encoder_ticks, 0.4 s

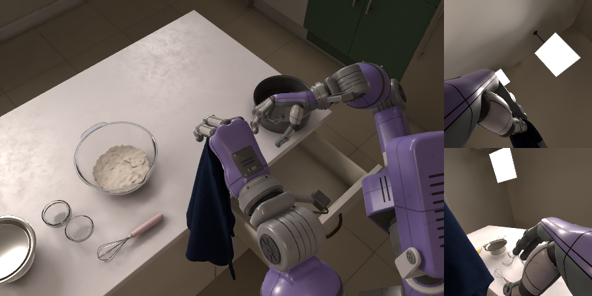R joints -11 87 91 126 -86 65 -104, 431 -277 1260, 45 64 -62, 89 -38 26, 45, tips 15 17 124, 24 77 125, 6 77 125, -10 40 66. L joints 150 15 -55 66 -90 48 -172, 541 -101 1499, 48 -66 -57, -28 50 -82, 0, tips 14 -38 125, 20 -50 125, 3 -49 126, -12 -47 122. Torso joints 375. Camera 510 310 2047, 3 -57 -82, -100 -5 0
1922,3038,3088,3486,1068,2789,860,45,15,17,124,24,77,125,6,77,125,-10,40,66,3759,2216,1424,2794,1029,2590,86,0,14,-38,125,20,-50,125,3,-49,126,-12,-47,122,375

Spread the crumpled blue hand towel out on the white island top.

1922,3037,3088,3486,1069,2789,860,45,15,16,124,24,78,125,6,77,125,-10,40,66,3759,2216,1424,2794,1029,2590,86,0,18,-68,112,19,-33,118,5,-41,121,-12,-48,122,375
